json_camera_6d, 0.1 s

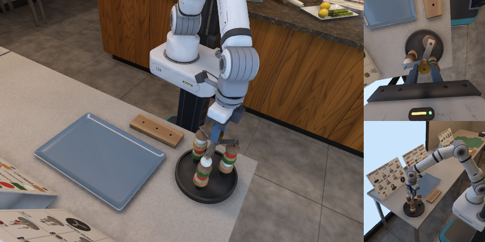R 101 35 696, -10 71 70, 57 -53 62, 31. Base. Camera 708, 10 -71 -70
{"arm": {"position": [0.101, 0.035, 0.696], "rotation": [-0.815, -0.460, 0.351, 0.570, -0.535, 0.623], "gripper": 0.031}, "base": [0.000, 0.000, 0.000]}

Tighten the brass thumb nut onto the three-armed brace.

{"arm": {"position": [0.101, 0.035, 0.696], "rotation": [-0.613, -0.596, 0.519, 0.784, -0.377, 0.493], "gripper": 0.027}, "base": [0.000, 0.000, 0.000]}
